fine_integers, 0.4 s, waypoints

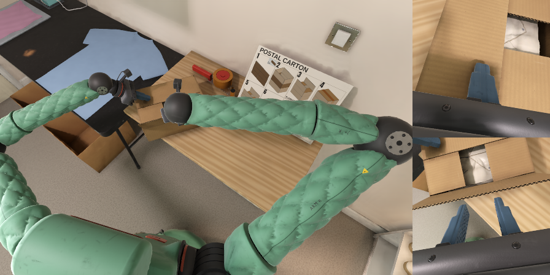R 572 -66 1054, 50 21 -84, 40 -92 1, 40. L 739 125 926, 29 -65 -70, -92 -40 -1, 0. Camera 118 -226 1703, 48 6 -87, 9 -100 -2
57168,-6645,105376,-28499,-5958,-8472,4018,73870,12522,92559,21454,-14099,8991,0

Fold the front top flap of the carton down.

57492,-6592,99384,-28485,-5943,-8422,4018,74000,12502,92298,21482,-14091,8919,21
